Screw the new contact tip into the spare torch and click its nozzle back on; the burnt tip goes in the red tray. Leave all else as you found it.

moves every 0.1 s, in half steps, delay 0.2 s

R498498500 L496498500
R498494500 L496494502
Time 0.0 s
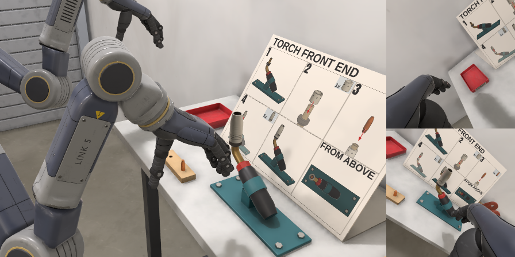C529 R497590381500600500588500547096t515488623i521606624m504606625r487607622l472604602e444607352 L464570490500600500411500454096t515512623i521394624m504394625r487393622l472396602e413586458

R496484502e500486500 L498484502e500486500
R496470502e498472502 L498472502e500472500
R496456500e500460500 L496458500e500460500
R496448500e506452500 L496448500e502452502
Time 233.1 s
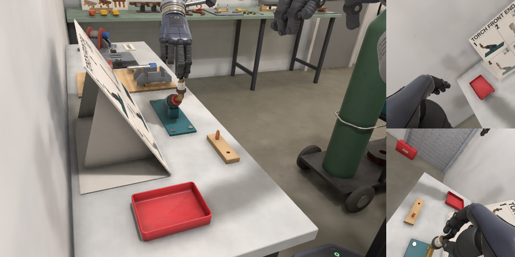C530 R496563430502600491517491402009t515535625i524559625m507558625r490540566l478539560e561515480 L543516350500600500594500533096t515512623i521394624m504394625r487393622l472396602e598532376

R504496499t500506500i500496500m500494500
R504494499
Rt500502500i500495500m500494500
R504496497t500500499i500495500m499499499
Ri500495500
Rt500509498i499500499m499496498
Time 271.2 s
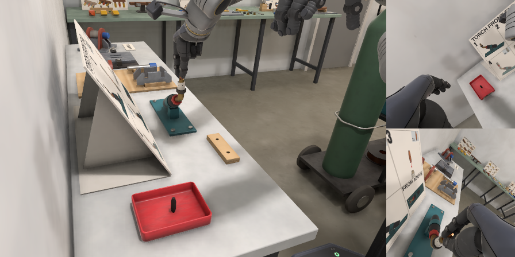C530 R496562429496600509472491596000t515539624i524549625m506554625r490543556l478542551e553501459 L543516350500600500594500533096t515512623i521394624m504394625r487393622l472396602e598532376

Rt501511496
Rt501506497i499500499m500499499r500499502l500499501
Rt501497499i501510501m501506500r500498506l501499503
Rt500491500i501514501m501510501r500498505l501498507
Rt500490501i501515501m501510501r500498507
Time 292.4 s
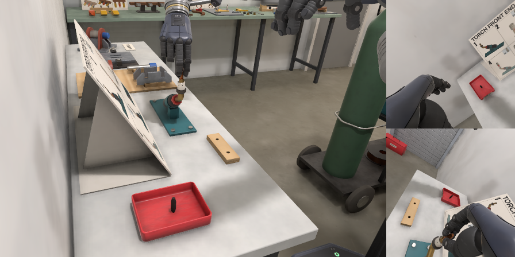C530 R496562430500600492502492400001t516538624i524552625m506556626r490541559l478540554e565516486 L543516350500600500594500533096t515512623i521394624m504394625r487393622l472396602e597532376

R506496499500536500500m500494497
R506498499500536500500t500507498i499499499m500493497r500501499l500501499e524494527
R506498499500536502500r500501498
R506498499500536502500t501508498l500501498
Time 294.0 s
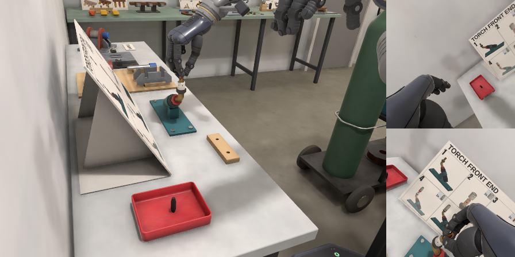C530 R497563430493600496412492453000t516539624i524553625m506555625r489543556l478542551e577495499 L543516350500600500594500533096t515512623i521394624m504394625r487393622l472396602e597532376

R504498499500538500500
R504500499500538502500l501499501
R504500499500536502500r500500501
R504500499500536500500
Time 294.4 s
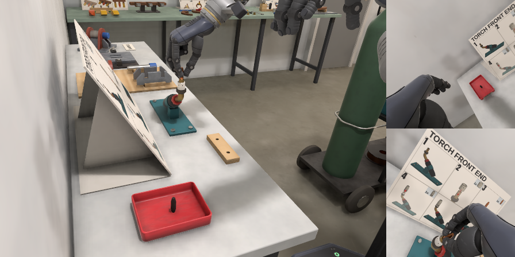C530 R497562430492600498403492479000t516539624i524554625m506555626r490542557l478542552e574494496 L543516350500600500594500533096t515512623i521394624m504394625r487393622l472396602e597532376

R504500499500538500500
R502498500500538500500t499505498i499498499m500494497
R502498500500536500500t500507498i499497499m500495498r500500499l500501500
R504500499500536500500l500501499e476498469
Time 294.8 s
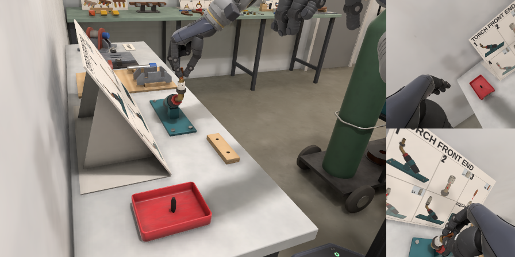C530 R497563430491600501401491507000t516539624i524553625m506555626r490542558l479541552e570494492 L543516350500600500594500533096t515512623i521394624m504394625r487393622l472396602e597532376

R504500499500536500500t500507498m500496498
R502498500502536500500t500505498m500496498
R502498500502536500500t500506498
R502498500500536500500t500507498m500495498e477502461
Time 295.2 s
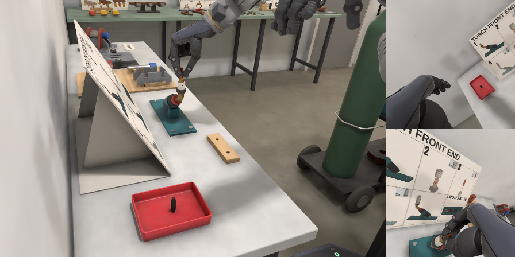C530 R497563429491600502406491534000t516539624i524554625m506554626r490542557l478542552e565494486 L543516350500600500594500533096t515512623i521394624m504394625r487393622l472396602e597532376

R502498500500536500500t500507498m500496498
R504498499500536500500r500501499
R504498499500536500500
R504498501502536500500e480502456
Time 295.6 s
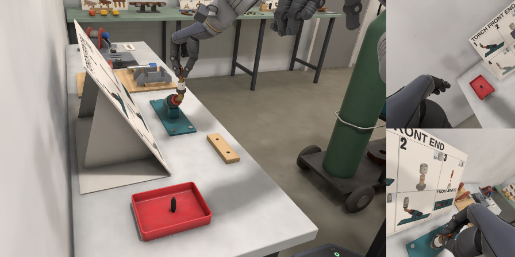C530 R497562429492600505419491558000t516538624i524553625m506554625r490542557l478542552e560495478 L543516350500600500594500533096t515512623i521394624m504394625r487393622l472396602e597532376

R504498501502536500500e482494454
R502498502500536500500
R502498502500536500500r500500499
R502498502500536500500
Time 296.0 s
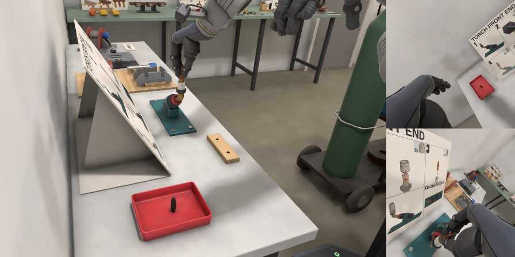C530 R497563429494600507438491578000t516539624i524553625m506554625r490543557l478542551e557495470 L543516350500600500594500533096t515512623i521394624m504394625r487393622l472396602e597532376

R502498502500536500500
R502498502500532500500
R502498502500526500500e492506469
R502498502500516500500
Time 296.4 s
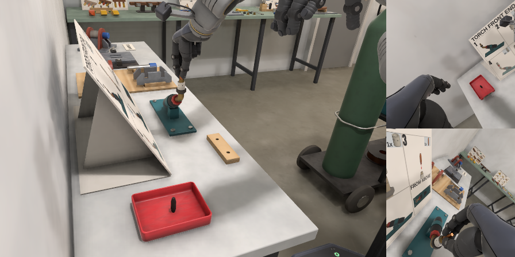C530 R496562429496600508459491591000t516538624i524553625m506554625r490543556l478542551e554498462 L543516350500600500594500533096t515512623i521394624m504394625r487393622l472396602e598532376

hold
hold
Rt500506498i499498499m500497499
Rt500502500i500499500m500499500
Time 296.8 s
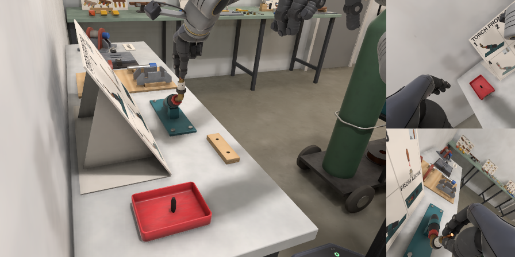C530 R496562429497600509475491596000t516538624i524553625m506554625r490543556l478542551e553499458 L543516350500600500594500533096t515512623i521394624m504394625r487393622l472396602e597532376

Rt500499500i500501500m500501500
Rt500498500i500502500m500503500
Rt500497500i500504500m500504500
Rt500497500i500505500m500505500
Rt499493499i500509500m500508500r500498503l500499501
Rt499493499r500497504l501498505
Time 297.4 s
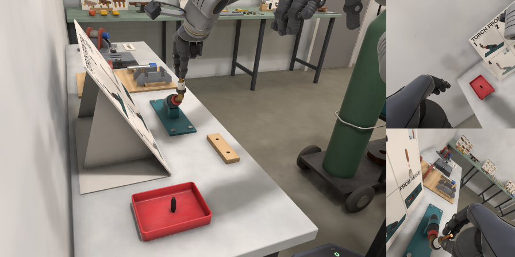C530 R496562430497600509475491596006t517535625i524555625m506556625r490543556l478542551e553499458 L543516350500600500594500533096t515512623i521394624m504394625r487393622l472396602e597532376

Rt499497500r500498506l500499504
Rt499500500l500499503
Rl500500502
Rr500500502
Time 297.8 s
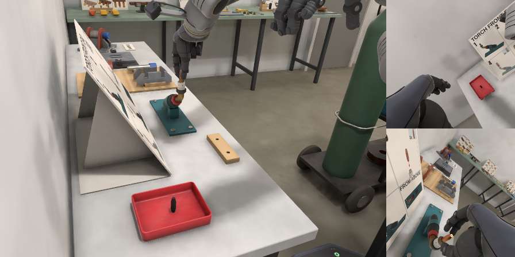C530 R496562430497600509474491596021t516528624i524564625m507564625r490540560l478540555e553499459 L543516350500600500594500533096t515512623i521394624m504394625r487393622l472396602e597532376

Rr500500502l501500502
R504498499500492500500r500500502
R504498499500484500500r500500502l500500502
R504498499500476500500r500500502
R504498497500468500500
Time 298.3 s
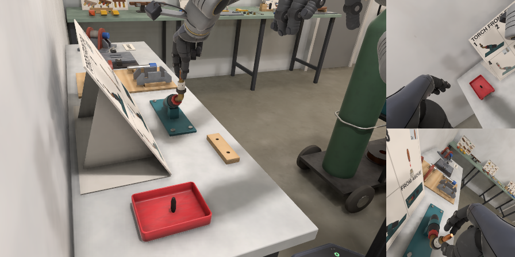C530 R496563430497600508472491595020t515529624i524564625m507564625r490540564l479540558e553499459 L543516350500600500594500533096t515512623i521394624m504394625r487393622l472396602e597532376

R504498497500464500500
R504498499500464502500l501499501e512486533
R506498499500464500500
R506498499500464500500
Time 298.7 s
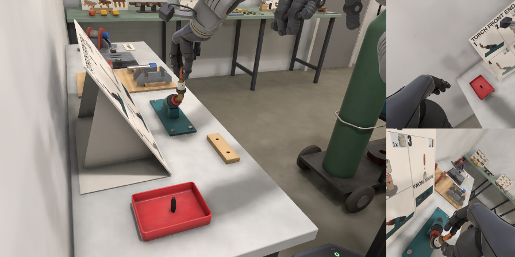C530 R496563429496600508451491587020t515529624i524564625m507564625r490540566l478540559e555497465 L543516350500600500594500533096t515512623i521394624m504394625r487393622l472396602e597532376

R504498499500464500500
R504498499500464500500e516490532
R504498499500464500500
R502498500500464500500
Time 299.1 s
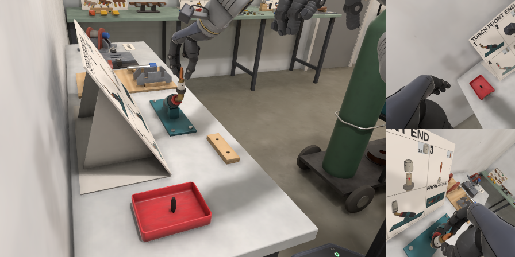C530 R497563430494600507429491570020t515529624i524564625m507564625r490540566l479539560e558495473 L543516350500600500594500533096t515512623i521394624m504394625r487393622l472396602e597532376

R502498500500464500500
R504496499500464502500e521492534
R504496499498464502500
R504498499500464500500e521514536
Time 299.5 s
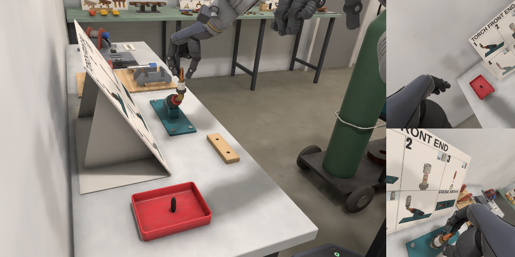C530 R497563430493600505413491548020t515529624i524564625m507564625r490540566l479539560e562493480 L543516350500600500594500533096t515512623i521394624m504394625r487393622l472396602e597532376

R504500499500464500500e521530538
R502498500498464500500
R502498502500464500500
R504498499500464500500
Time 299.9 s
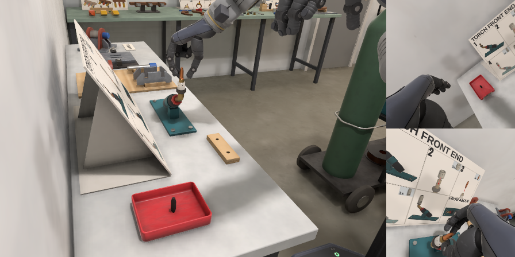C530 R497563430491600503403491522020t515529624i524564625m507564625r490540566l479539560e567495489 L543516350500600500594500533096t515512623i521394624m504394625r487393622l472396602e597532376

R504498499500464500500
R502500500500464500500
R502500500500464500500e516498516
R502498500498464500500
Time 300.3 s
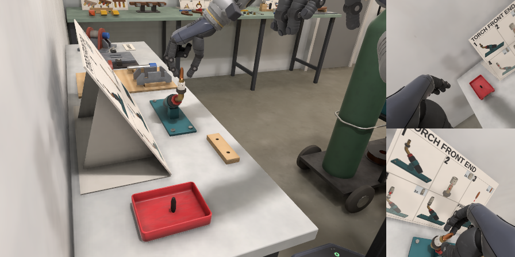C530 R497563430491600500400491498020t515529624i524564625m507564625r490540566l479539560e572497495 L543516350500600500594500533096t515512623i521394624m504394625r487393622l472396602e597532376

R502498500500464500500
R504498499500464500500
R504498499500464500500
R502498502500464500500
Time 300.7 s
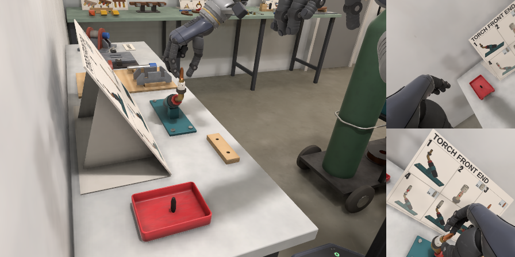C530 R497563430492600498405491471020t515529624i524564625m507564625r490540566l479539560e576497499 L543516350500600500594500533096t515512623i521394624m504394625r487393622l472396602e597532376

R502498500500464500500
R504496499500464500500e500532502
R504498499500462500500
R502498500500462502500
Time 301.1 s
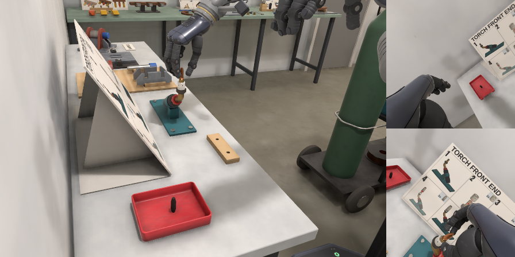C530 R497563430493600495416492446020t515529624i524564625m507564625r490540566l479539560e578503501 L543516350500600500594500533096t515512623i521394624m504394625r487393622l472396602e597532376

R502498498500464502500
R504498499500464500500e486530486
R502498500502462500500
R502500500502462500500
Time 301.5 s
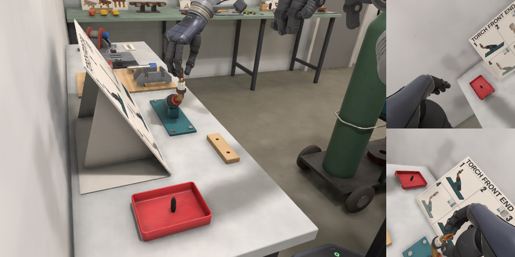C530 R497563430494600493434491425020t515529624i524564625m507564625r490540566l479539560e577511501 L543516350500600500594500533096t515512623i521394624m504394625r487393622l472396602e597532376

R504500497500464500500
R502496498500464500500
R502498500500464500500
R502498500500464500500e472500469
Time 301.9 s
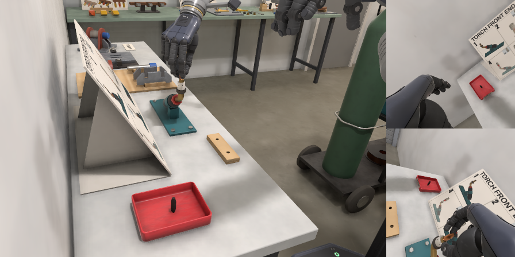C530 R497563430497600492461491408020t515529624i524564625m506564625r490540566l479539560e574516497 L543516350500600500594500533096t515512623i521394624m504394625r487393622l472396602e598532376

R502498500500464500500
R502496500502464500500
R502498500502464500500
R500500500500466500500
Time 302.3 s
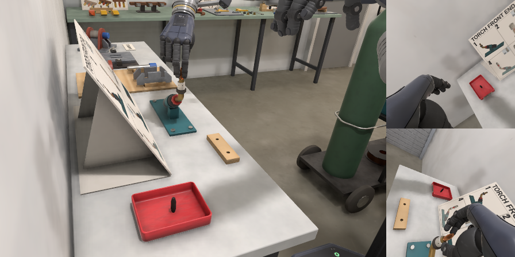C530 R497563430499600491487491401020t515529624i524564625m507564625r490540566l479539560e568517491 L543516350500600500594500533096t515512623i521394624m504394625r487393622l472396602e597532376

R502500498500472500500
R504498497500480500500
R504496497500490500500
hold
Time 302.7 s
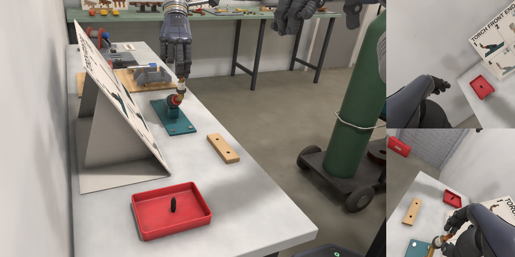C530 R496563430501600491512491401020t515529624i524564625m506564625r490540566l479539560e562516482 L543516350500600500594500533096t515512623i521394624m504394625r487393622l472396602e597532376

hold
hold
Rt500504500i499496500m500495500
Rt500505500i499495500
R504500499m500494500
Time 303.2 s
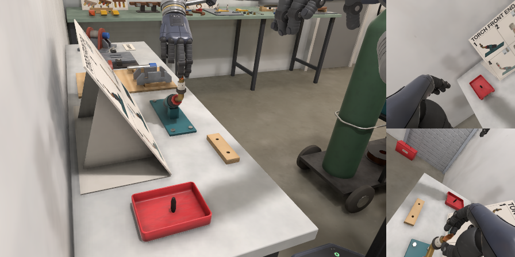C530 R496562430502600491517491402020t515529624i524564625m507564625r490540566l479539560e561516480 L543516350500600500594500533096t515512623i521394624m504394625r487393622l472396602e597532376

Rt500504500i500495500m500494500
Rt500504500i500495500m500494500
Rt500504500i500495500m500494500
Rt500504500i500495500m500500499
